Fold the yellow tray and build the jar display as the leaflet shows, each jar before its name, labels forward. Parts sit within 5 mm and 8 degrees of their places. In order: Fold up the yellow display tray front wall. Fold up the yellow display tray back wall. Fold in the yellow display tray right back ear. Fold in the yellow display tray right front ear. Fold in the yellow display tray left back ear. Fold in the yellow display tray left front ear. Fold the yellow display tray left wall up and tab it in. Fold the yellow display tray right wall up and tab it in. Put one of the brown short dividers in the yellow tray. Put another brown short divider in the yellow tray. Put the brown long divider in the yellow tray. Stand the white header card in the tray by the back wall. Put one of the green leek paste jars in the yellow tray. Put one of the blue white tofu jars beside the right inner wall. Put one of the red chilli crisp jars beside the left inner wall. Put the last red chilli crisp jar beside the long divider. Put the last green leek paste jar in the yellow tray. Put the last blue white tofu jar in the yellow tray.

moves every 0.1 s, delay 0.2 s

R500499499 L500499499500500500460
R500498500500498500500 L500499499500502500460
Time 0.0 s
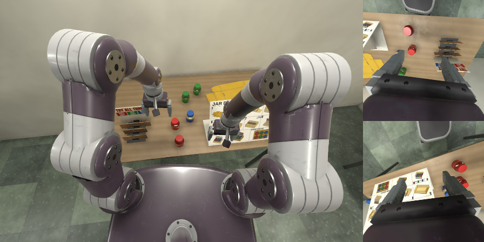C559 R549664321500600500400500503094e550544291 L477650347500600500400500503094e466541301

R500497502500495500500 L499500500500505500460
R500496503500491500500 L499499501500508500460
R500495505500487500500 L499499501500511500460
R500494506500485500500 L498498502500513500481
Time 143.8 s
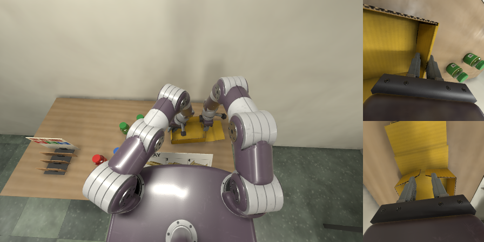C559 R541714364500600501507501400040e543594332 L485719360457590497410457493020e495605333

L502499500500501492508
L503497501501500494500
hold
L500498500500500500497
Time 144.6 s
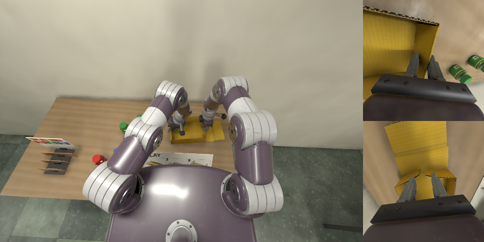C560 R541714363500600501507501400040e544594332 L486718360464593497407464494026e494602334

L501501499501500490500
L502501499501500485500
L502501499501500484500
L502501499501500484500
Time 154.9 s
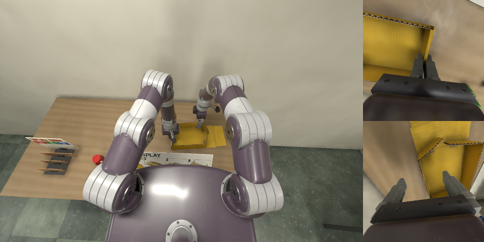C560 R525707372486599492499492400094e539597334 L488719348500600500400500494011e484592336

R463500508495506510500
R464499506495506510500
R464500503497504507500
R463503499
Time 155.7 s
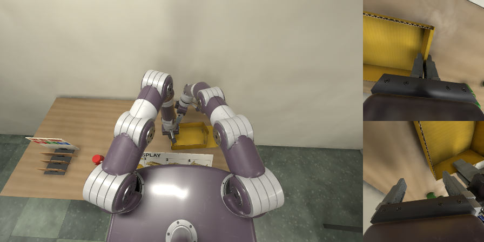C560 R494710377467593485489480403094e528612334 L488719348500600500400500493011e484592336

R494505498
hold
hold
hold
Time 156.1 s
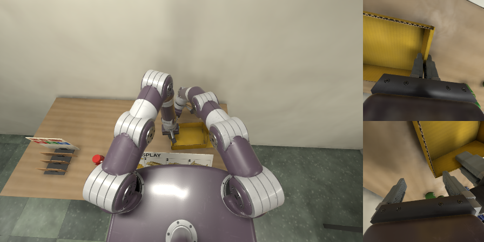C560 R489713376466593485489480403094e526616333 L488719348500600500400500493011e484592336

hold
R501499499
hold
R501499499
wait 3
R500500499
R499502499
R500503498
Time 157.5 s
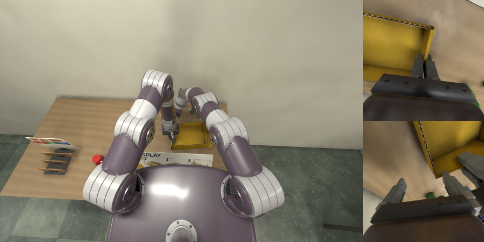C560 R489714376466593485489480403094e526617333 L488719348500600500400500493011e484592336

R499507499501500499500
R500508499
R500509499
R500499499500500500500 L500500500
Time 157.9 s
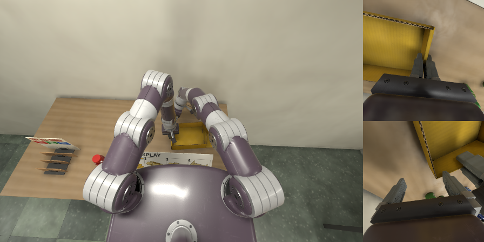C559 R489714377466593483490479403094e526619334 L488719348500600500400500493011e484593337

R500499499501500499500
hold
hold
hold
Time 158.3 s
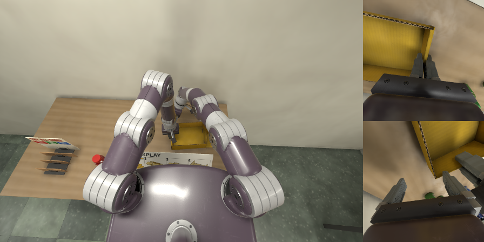C560 R489714376466593483490478403094e526619333 L488719348500600500400500493011e484592336

hold
hold
R500503499502501500500
R500507499
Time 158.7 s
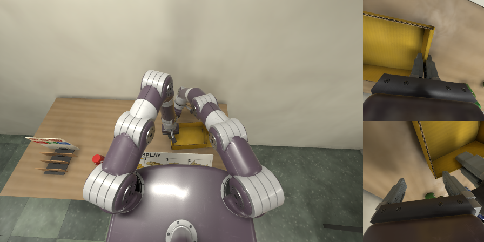C560 R489714376467593483490479403094e526618333 L488719348500600500400500493011e484592336

R500510499
R500512499
R500513499
R500514499
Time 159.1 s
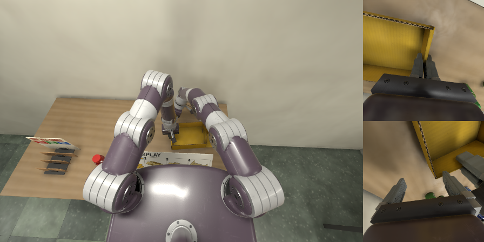C559 R489714377466592483490478403094e526620334 L488719349500600500400500493011e484593337

R500514499
R500514499
R500515499
hold
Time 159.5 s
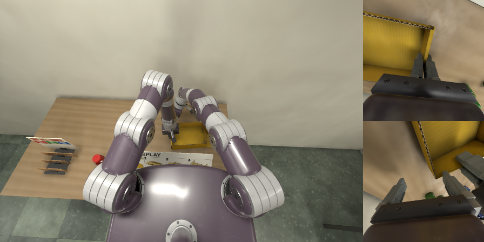C559 R489714377465592482490477403094e527621334 L488719349500600500400500493011e484593337

hold
L500500500
hold
hold
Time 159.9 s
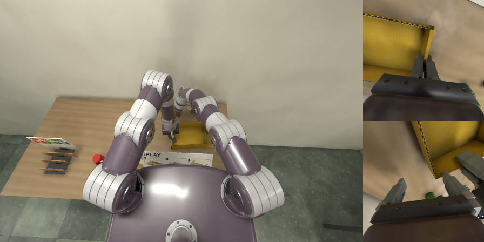C559 R489714377465592481490476403094e527622334 L488719349500600500400500493011e484593337

hold
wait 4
L500500500500500500505
R500515499
R500516499 L501500500
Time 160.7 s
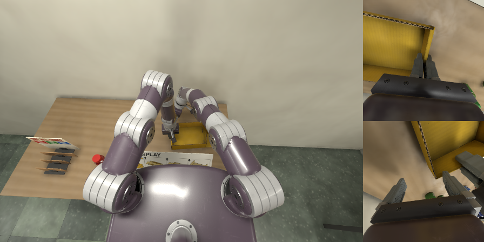C559 R489714377465592481490476403094e527622334 L488719349500600500400500493011e484593337

hold
L501499500
R499515499
R499516499
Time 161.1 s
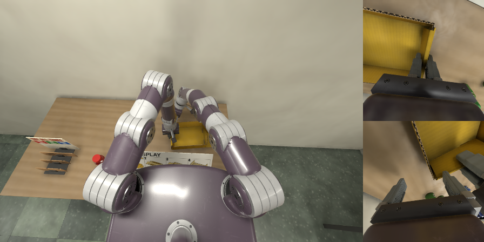C559 R489715377465592481490476403094e527622334 L488719349500600500400500493016e484593337

L500500501
hold
hold
hold
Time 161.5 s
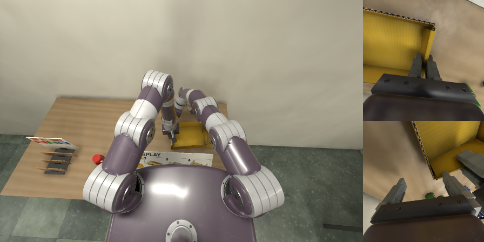C559 R489715377465592481490476403094e527623335 L488719349500600500400500493016e484593338

hold
L501500501500500500494
R500516499
L500500500500500500495
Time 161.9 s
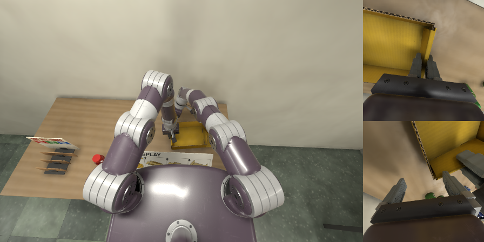C559 R489715377465592481490476403094e527623335 L488719349500600500400500493015e484593338

hold
L499500500500500500495
hold
L498500500
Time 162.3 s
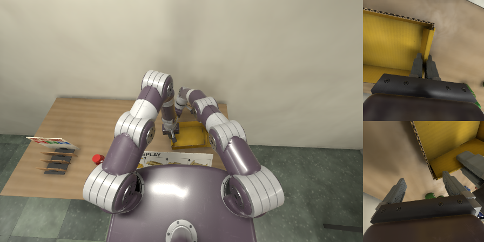C559 R489715377465592481490476403094e527623335 L488719349500600500400500493012e484593338

L498500499
hold
L497500499
hold
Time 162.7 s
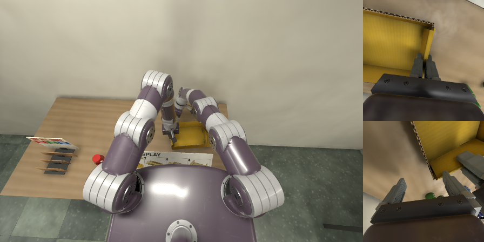C559 R489715377465592481490476403094e527623335 L488719349501600500400501493012e483593338

hold
hold
hold
hold
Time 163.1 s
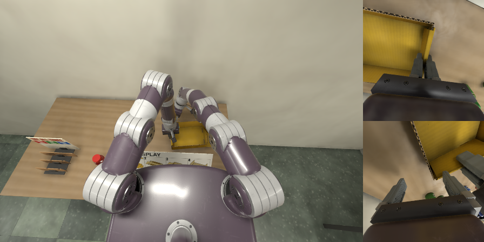C559 R489715377465592481490476403094e527623335 L488719349501600500400501493012e483593338

hold
R499515499
R499512499
R499509499
R499507499
hold
R499507499
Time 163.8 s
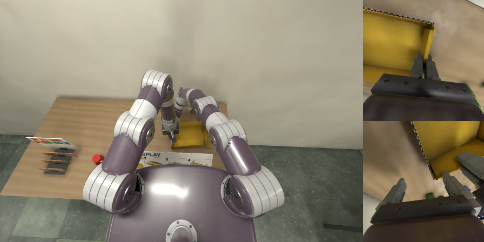C559 R489714377465592482489477403094e526621334 L488719349501600500400501493011e483593337

R499506499
R499505499 L498500499500501500492
hold
hold
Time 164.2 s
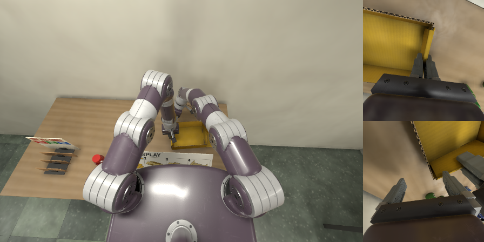C559 R489714377466592483489478403094e526620334 L488719349501600500400501493011e483593337

R500505498
hold
hold
L500500499
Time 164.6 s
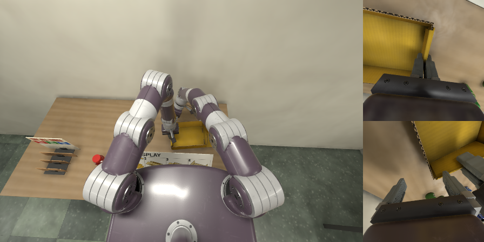C560 R489714376466593484489479403094e526619334 L488719348500600500400500494010e483592337

R500507499
R500510499
R500512499
R501514499
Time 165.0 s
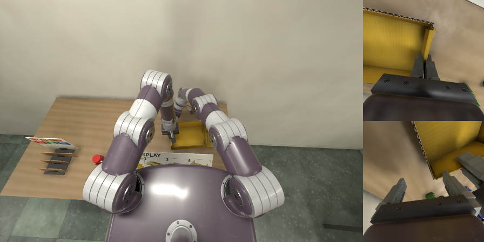C559 R488714377466592483489479403094e526620334 L488719348501600500400501493010e483593337

hold
R501514499
R501515499
hold
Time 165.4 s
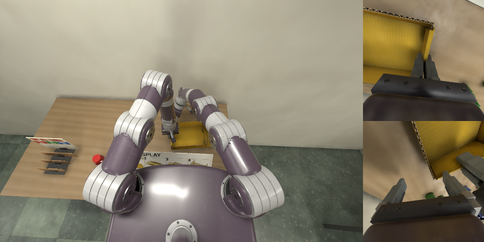C559 R488714377465592482490477403094e527622334 L488719349500600500400500494010e483593337

hold
R501515499 L500500499500500500508
R501516499
hold
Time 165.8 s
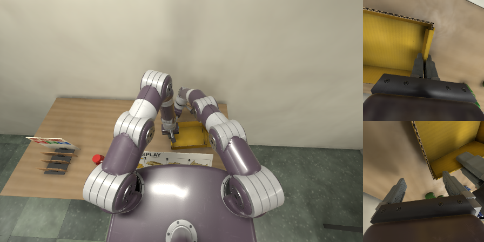C559 R488714377465592481489476403094e527622334 L488719349500600500400500494010e483593337

hold
hold
hold
hold
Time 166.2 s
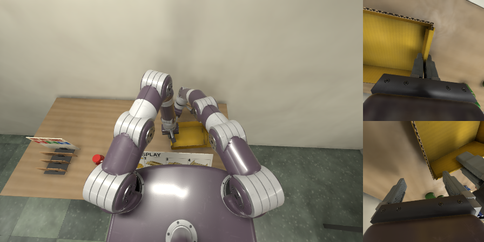C559 R488715377464592481489476404094e527623334 L488719349500600500400500494010e483593338

hold
hold
L500500500
hold
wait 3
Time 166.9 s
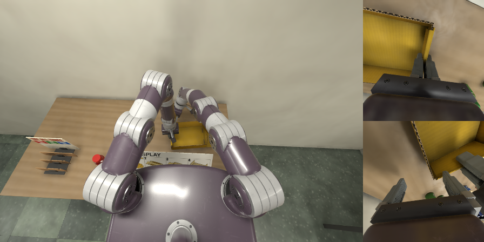C559 R489715377464592481489476403094e527623334 L488719349500600500400500494010e483593338

hold
hold
hold
L500500500500500500515
L500500500500500500505
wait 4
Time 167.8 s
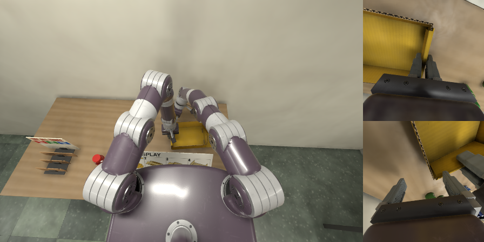C559 R489715377465592481489476403094e527623334 L488719349500600500400500494015e483593338

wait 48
R499515499
R499511499
R500509499
R500507499
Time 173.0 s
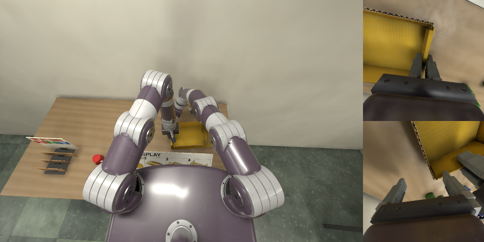C559 R489714377465592481489476403094e527622334 L488719349500600500400500494015e483593338

hold
R499506499
R499505498
hold
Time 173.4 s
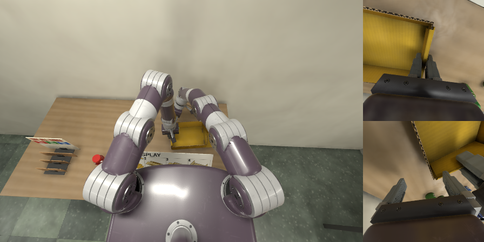C559 R489714377465592483489478403094e526620334 L488719349500600500400500494015e483593337

R500505498
hold
hold
hold
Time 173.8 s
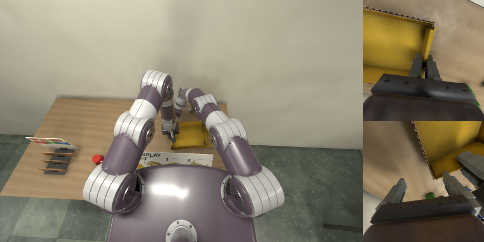C560 R489714376466593484489479403094e526619333 L488719348500600500400500494015e483592337

R500504498
hold
hold
hold
hold
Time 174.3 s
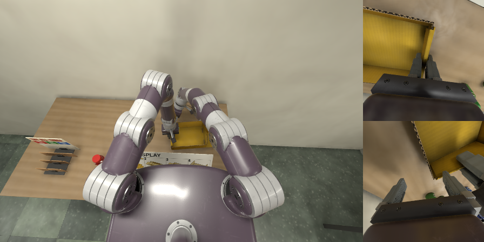C560 R489714376466593484489479403094e526618333 L488719348500600500400500494015e483593337

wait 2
L500500498500500502500
L499500498500500505500
L499500499500500507500
L499499500500501507500
L499499500500501507500
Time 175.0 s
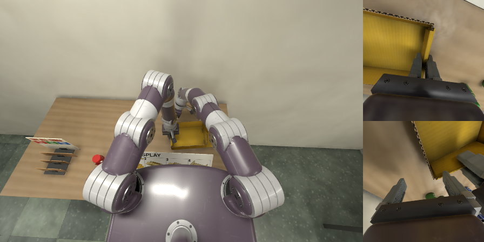C560 R489714376466593484489479403094e526618333 L488719348496600499400496494015e486593336

L499500499500500506500
L500500499500500504500
hold
hold
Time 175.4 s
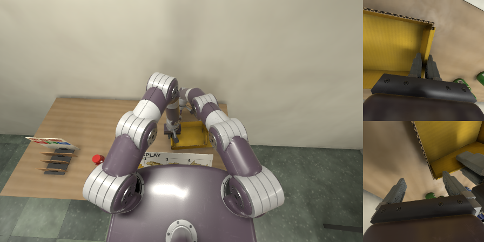C560 R489714376466593484489479403094e526618333 L487719348487599499401487495015e489594334

L500500499500500500485
hold
hold
L500500499500501501500
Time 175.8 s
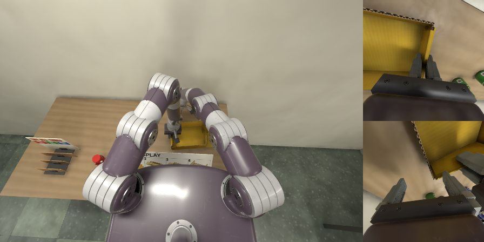C560 R489714376466593484490479403094e526618334 L487719348487599499401487494012e489594334

hold
hold
R499504499
hold
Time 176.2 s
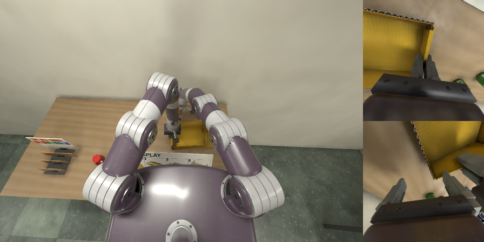C560 R489714376466593484490479403094e526618334 L487719348489599499401489494011e488594335

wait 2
R499505499
R499508499
R499511499
R499512499
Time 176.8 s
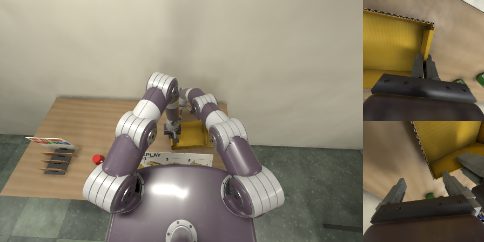C559 R489714376466593483490479403094e526619334 L487719348489599499401489493011e488594335

R499514499
hold
R500514499
R500515499
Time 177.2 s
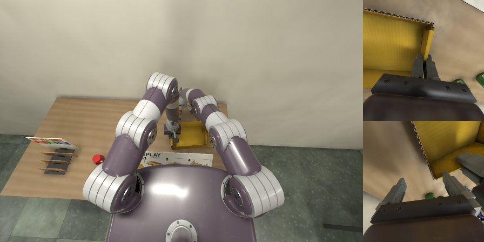C559 R489714377465592482490477403094e526621334 L487719349489599499401489493011e488594335

hold
hold
L499500500500501503508
R499516499
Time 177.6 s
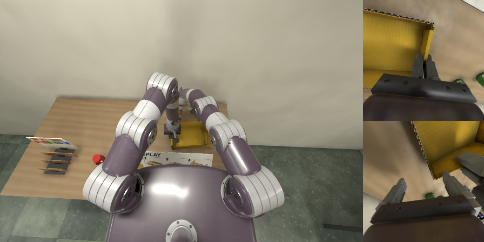C559 R489714377465592481490476403094e527622334 L487719349489599499401489493011e488594335

L500500500500501502508
R499515499
L500500499500501501508
R499516499
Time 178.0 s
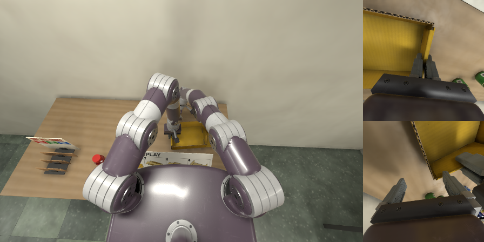C559 R489715377465592481490476403094e527622334 L487719349487599500401487494012e488594335

hold
hold
hold
hold
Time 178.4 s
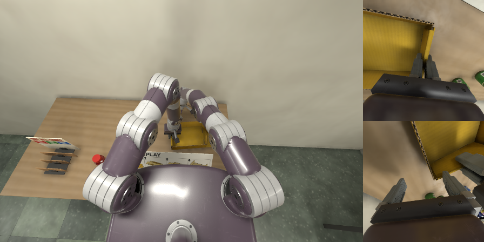C559 R489715377465592481490476403094e527623334 L487719349487599500401487494012e489594335

hold
hold
hold
R499516499 L500500500500500500500
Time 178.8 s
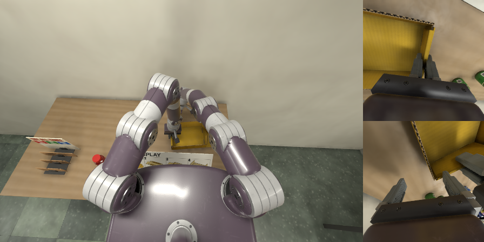C559 R489715377465592481490476403094e527623334 L487719349487599500401487494012e489594335

hold
hold
hold
L500500500500500500515
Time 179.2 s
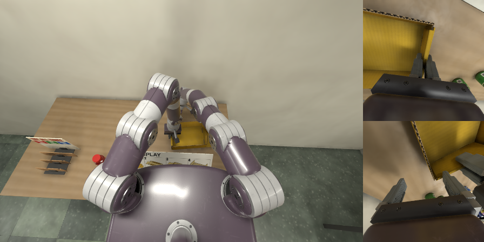C559 R489715377465592481490476403094e527623334 L487719349487599500401487494012e489594335

L500500500500500500505
hold
hold
hold
hold
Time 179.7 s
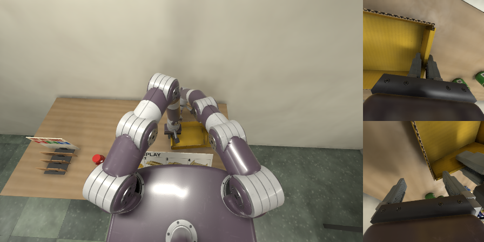C559 R489715377465592481490476403094e527623334 L487719349487599500401487494017e489594335

R499516499
hold
hold
hold
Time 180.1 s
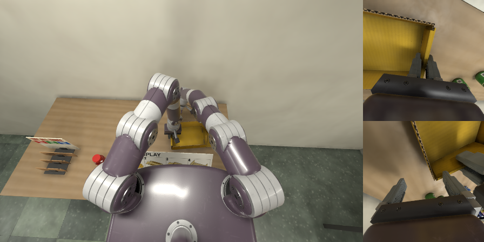C559 R489715377465592481490476403094e527623334 L487719349487599500401487494017e489594335

R499516499
hold
hold
R499514499
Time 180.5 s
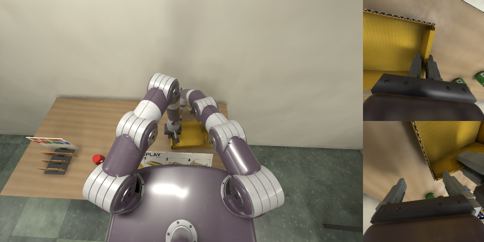C559 R488715377465592481490476403094e527623334 L487719349487599500401487494017e489594335

R499513499
R499511499
R500509499
R499507499
